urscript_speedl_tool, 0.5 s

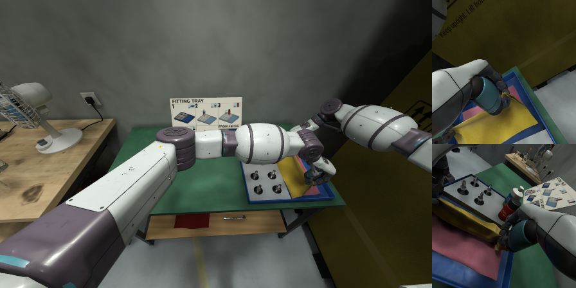R 422 586 544, -1 100 0, -100 -1 -4, 0, tips 26 57 151, 33 77 153, 9 64 155. L 434 587 335, 0 100 -1, -100 0 -4, 0, tips 24 -44 151, 32 -66 152, 8 -57 152. Base. Head -3 46. Camera 679, 0 72 70, 100 0 0

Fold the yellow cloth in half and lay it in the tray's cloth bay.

speedl(in_tool([0.000, -0.082, 0.075, 0.00, 0.00, 0.00]), a=5) # right
rq_move(254) # right
set_thumb([0.000, 0.000, 0.000]) # right
set_index([0.000, 0.000, 0.000]) # right
set_middle([0.000, 0.000, 0.000]) # right
speedl(in_tool([0.000, -0.083, 0.075, 0.00, 0.00, 0.00]), a=5) # left
rq_move(254) # left
set_thumb([0.000, 0.000, 0.000]) # left
set_index([0.000, 0.000, 0.000]) # left
set_middle([0.000, 0.000, 0.000]) # left
set_base([0.000, 0.000, 0.000])
set_head([0.00, 0.00])
